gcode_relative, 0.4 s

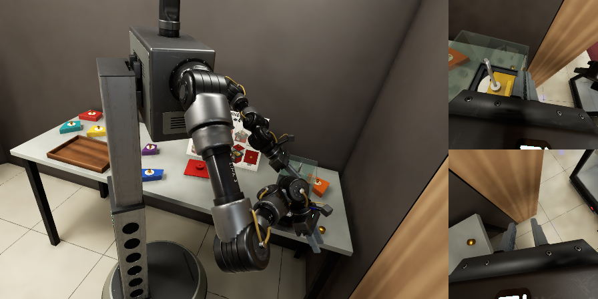R 404 -511 191, 34 -52 -78, -84 -55 0, 32. L 493 -265 263, 58 -60 -55, -70 -71 2, 3. Base. Camera -173 -840 841, 42 74 -52, 90 -42 13

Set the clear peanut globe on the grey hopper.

T2 G91 G1 X-0.7 Y2.8 Z-6.2 A-0.7 B0.3 C0.0 S0.0
